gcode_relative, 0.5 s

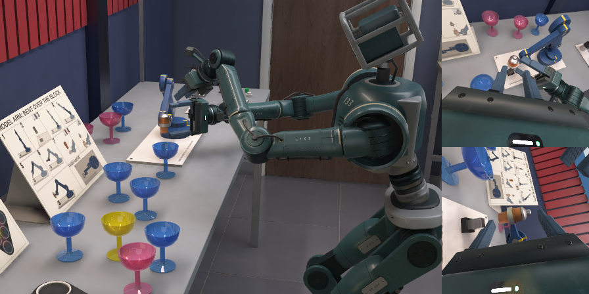R 678 -90 137, 77 64 1, -1 0 100, 89. L 632 -30 241, 66 -37 -66, -49 -87 0, 33. Base. Camera 156 1937 798, 16 -93 -34, -98 -18 2

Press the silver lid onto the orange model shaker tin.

T1 G91 G1 X24.6 Y20.8 Z0.0 A-0.1 B-0.1 C-0.1 S85.5
